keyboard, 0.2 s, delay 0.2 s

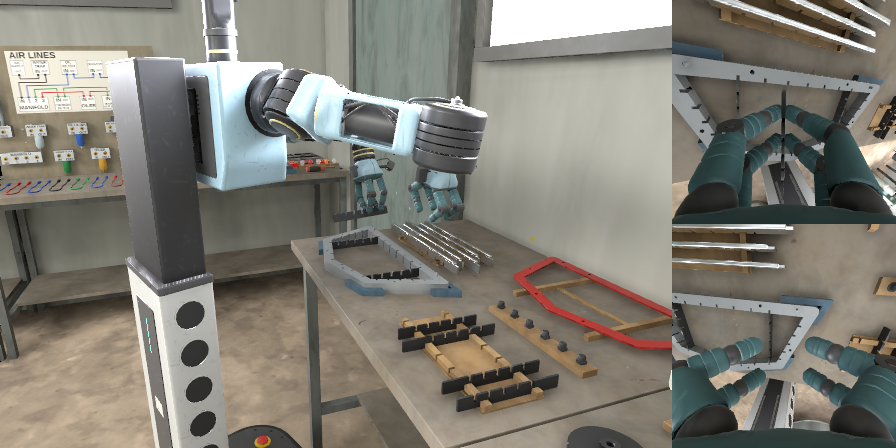R 208 299 1018, -7 99 16, 37 17 -91, 37, tips 19 -27 111, 19 26 111, -19 27 111, -19 -27 111. L 97 340 1268, 16 93 -32, 42 -36 -83, 0, tips 19 6 129, 19 -7 131, -19 -8 131, -19 6 131. Base. Camera 467, -1 29 96, 100 2 0

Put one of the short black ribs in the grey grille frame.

R> d6 f1 s7 k1 e1 l1 L> a1 f10 i6 e3 j2
